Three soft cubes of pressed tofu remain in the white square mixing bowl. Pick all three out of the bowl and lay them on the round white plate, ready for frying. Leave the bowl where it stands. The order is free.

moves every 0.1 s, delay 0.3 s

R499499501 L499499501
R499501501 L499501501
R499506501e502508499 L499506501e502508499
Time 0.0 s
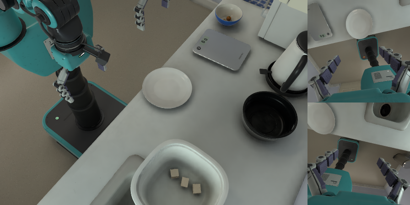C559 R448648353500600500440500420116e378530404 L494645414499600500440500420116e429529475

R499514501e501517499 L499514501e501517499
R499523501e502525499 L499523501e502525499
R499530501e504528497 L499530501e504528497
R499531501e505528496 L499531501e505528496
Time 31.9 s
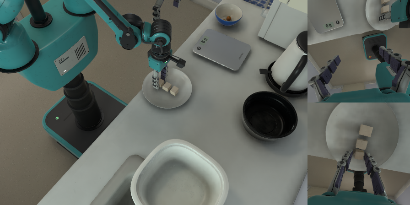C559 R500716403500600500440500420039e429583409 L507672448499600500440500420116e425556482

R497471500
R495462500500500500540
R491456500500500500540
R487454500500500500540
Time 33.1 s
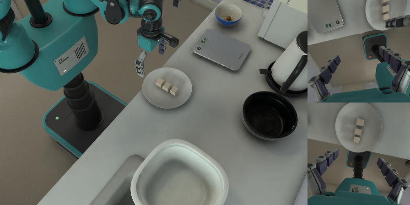C559 R491690404500600500440500420116e409567411 L507672449499600500440500420116e425556482

hold
hold
hold
hold
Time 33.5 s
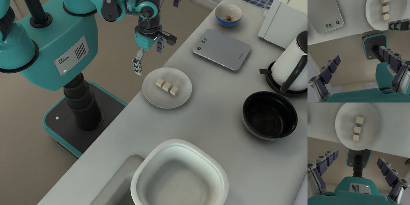C559 R490688404500600500440500420116e407566411 L507672448499600500440500420116e425556482

hold
hold
hold
hold
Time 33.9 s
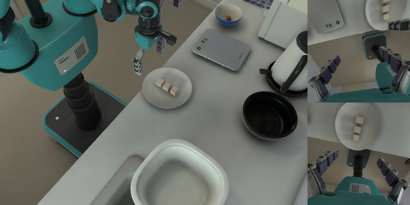C559 R490688404500600500440500420116e407566411 L507672448499600500440500420116e425556482

hold
hold
hold
hold
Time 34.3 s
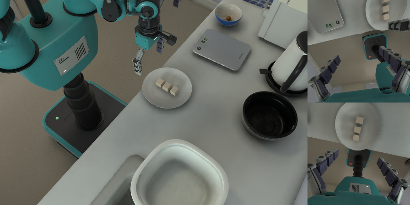C559 R490688404500600500440500420116e407566411 L507672448499600500440500420116e425556482

hold
hold
hold
hold
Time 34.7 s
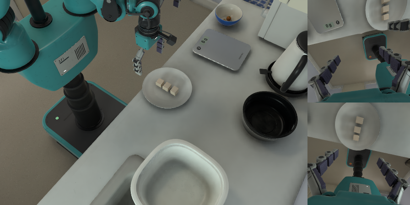C559 R490688404500600500440500420116e407566411 L507672448499600500440500420116e425556482

done
